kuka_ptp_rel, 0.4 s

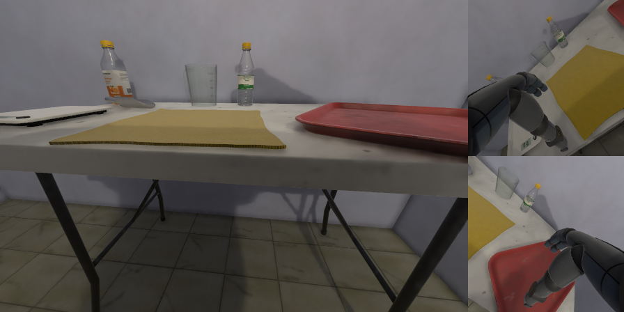R joints 146 44 -81 114 91 -97 69, 545 -179 256, 0 0 -100, 100 0 0, 83, tips 17 -11 104, 26 92 107, 7 92 107. L joints 132 65 -70 129 87 -98 63, 509 267 201, 0 0 -100, -100 0 0, 83, tips 17 11 104, 26 -92 107, 7 -92 107. Torso joints 83. Head 6 24. Camera 297 10 75, 91 9 -41, 10 -99 0

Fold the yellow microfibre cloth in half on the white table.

R: PTP_REL {A1 -6.77, A2 -9.86, A3 -3.62, A4 -9.14, A5 -8.43, A6 5.79, A7 -0.14}
R: GRIP(51.4)
R: SET_thumb({thumb_x 0.2, thumb_y 17.2, thumb_z 0.7})
R: SET_index({index_x 0.0, index_y -16.9, index_z 0.1})
R: SET_middle({middle_x 0.0, middle_y -16.9, middle_z 0.1})
L: PTP_REL {A1 -6.28, A2 -4.65, A3 -3.22, A4 -9.85, A5 -9.14, A6 5.43, A7 -5.03}
L: GRIP(51.4)
L: SET_thumb({thumb_x 0.2, thumb_y -17.2, thumb_z 0.7})
L: SET_index({index_x 0.0, index_y 16.9, index_z 0.1})
L: SET_middle({middle_x 0.0, middle_y 16.9, middle_z 0.1})
